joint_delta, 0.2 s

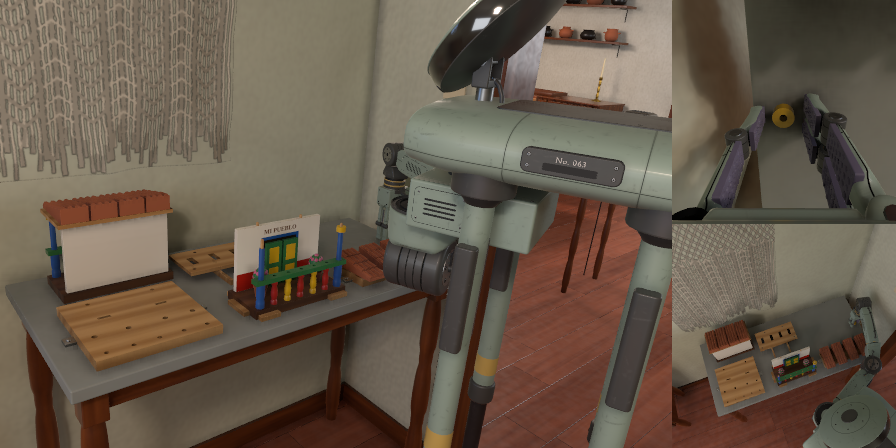R joints 89 93 -87 55 91 -95 -14, 546 -588 1, 0 0 -100, 34 94 0, 40. Torso joints 553. Base. Camera -108 941 590, 45 -83 -33, -86 -50 7

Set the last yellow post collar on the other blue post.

R499500500498500500499500
